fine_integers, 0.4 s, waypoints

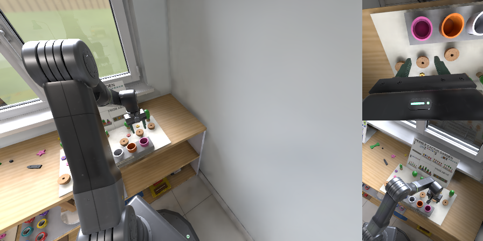R 416 -375 102, 0 0 -100, 37 93 0, 61. Base. Camera -120 -69 701, 43 -59 -69, -81 -59 0
41561,-37505,10170,-5968,-30843,-17,6074,0,0,0

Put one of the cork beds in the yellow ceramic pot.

45251,-39242,6279,-5961,-30868,-13,6574,-3,4,0
